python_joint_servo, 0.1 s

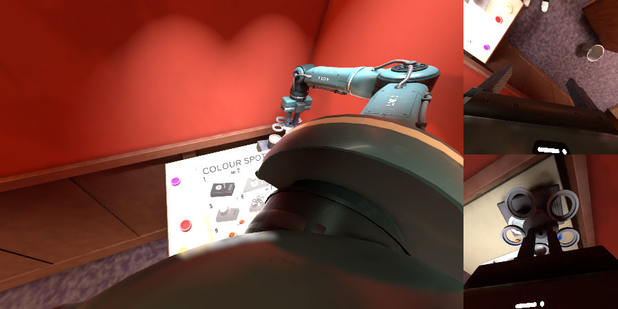R joints 55 101 -70 71 -81 80 13, 265 -700 193, -3 -1 -100, -67 -74 3, 23. L joints 128 34 -94 86 -59 109 -124, 434 165 490, 0 0 -100, 0 100 0, 110. Torso joints 503. Base. Head -50 44. Camera 82 -63 585, 46 -55 -70, -77 -64 0
right.servo_j([0.961, 1.755, -1.213, 1.247, -1.414, 1.392, 0.236])
right.gripper.move(0.023)
left.servo_j([2.228, 0.599, -1.638, 1.498, -1.035, 1.903, -2.169])
left.gripper.move(0.110)
torso.move(0.503)
base.move(0.000, 0.000, 0.000)
head.move(-0.872, 0.771)

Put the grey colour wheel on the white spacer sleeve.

right.servo_j([0.950, 1.750, -1.236, 1.242, -1.402, 1.360, 0.230])
right.gripper.move(0.000)
